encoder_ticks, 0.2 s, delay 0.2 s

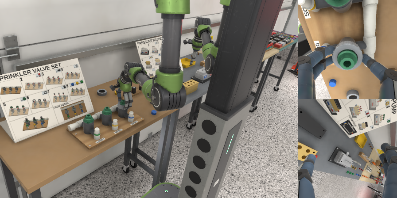R joints 41 -10 125 0 -110 0, 388 -486 259, 53 -46 -71, 53 -47 71, 126, tips 0 -75 146, 12 74 147, -12 74 147. L joints -24 -19 106 -10 -48 -165, 381 102 87, -1 0 -100, 97 -22 -1, 50, tips 0 35 145, 12 -32 147, -12 -32 147. Torso joints 840. Camera -433 893 792, 55 -67 -50, -73 -67 11
2512,1934,3472,2050,794,2051,126,0,-75,146,12,74,147,-12,74,147,1775,1831,3257,1940,1498,169,50,0,35,145,12,-32,147,-12,-32,147,840

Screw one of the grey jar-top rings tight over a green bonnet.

2512,1934,3472,2050,794,2051,126,0,-75,146,12,74,147,-12,74,147,1774,1831,3258,1940,1497,170,63,0,42,145,12,-40,147,-12,-40,147,840
